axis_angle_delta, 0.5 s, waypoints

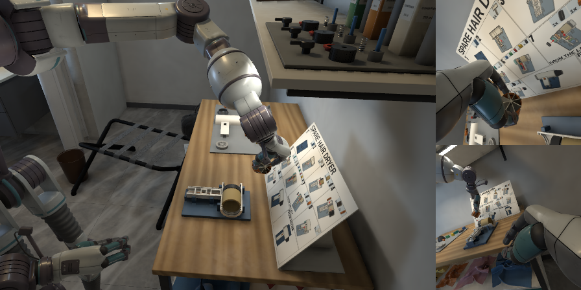R 384 4 67, 8 86 -50, 97 5 25, 6, tips 22 45 153, 30 71 155, 6 71 154. L 697 428 146, -36 25 -90, -72 -69 10, 31, tips 22 -22 153, 22 -92 154, 9 -55 79. Base. Camera 817 -338 728, -31 77 -56, 92 38 2

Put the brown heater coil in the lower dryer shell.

right position: 0.0 0.0 0.0; rotation: 0.00 -0.57 0.82 0.2; gripper: 0.6; thumb: 0.0 0.1 -0.1; index: 0.0 0.0 0.0; middle: 0.0 0.0 0.0
left position: -2.3 -18.7 -1.6; rotation: 0.70 0.30 -0.64 33.6; gripper: 1.6; thumb: 0.1 -0.9 -0.1; index: 0.1 0.9 -0.1; middle: 0.0 0.0 0.0
base: 0.0 0.0 0.0
